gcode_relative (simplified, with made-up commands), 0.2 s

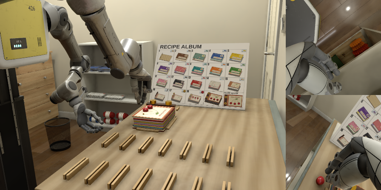R 518 158 915, 1 1 -100, 7 100 1, 0, tips 17 43 134, 26 56 136, 7 56 135, -11 43 71. L 274 231 752, 94 0 -34, 34 1 94, 14, tips 16 -36 134, 25 -66 136, 6 -66 135, -11 -67 131. Base. Camera 913 -776 1198, -37 90 -25, 93 37 -4

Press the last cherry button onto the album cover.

T1 G91 G1 X-1.8 Y1.3 Z-6.7 A0.2 B-0.7 C7.2 S25.2
T1 M100 (thumb) -1.1 -10.6 -0.4
T1 M100 (index) 1.1 13.9 -0.2
T1 M100 (middle) 0.0 12.6 -0.6
T2 G91 G1 X0.3 Y0.1 Z-0.2 A0.0 B0.0 C0.0 S14.1
